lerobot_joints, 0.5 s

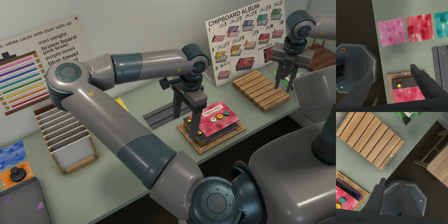R joints 87 52 -75 124 -84 101 -59, 492 -252 166, 0 0 -100, -74 -67 0, 32. L joints 110 34 -101 127 -75 89 11, 452 157 177, -2 15 -99, 98 20 1, 89. Torso joints 626. Camera -182 380 966, 66 -18 -73, -33 -94 -7
{"right_j1.pos": 87.2, "right_j2.pos": 51.9, "right_j3.pos": -74.9, "right_j4.pos": 124.3, "right_j5.pos": -84.2, "right_j6.pos": 101.3, "right_j7.pos": -59.3, "right_grip.pos": 25, "left_j1.pos": 110.2, "left_j2.pos": 34.0, "left_j3.pos": -101.5, "left_j4.pos": 126.9, "left_j5.pos": -75.3, "left_j6.pos": 88.7, "left_j7.pos": 11.4, "left_grip.pos": 70, "t1.pos": 626.3}

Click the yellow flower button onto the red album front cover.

{"done": true}
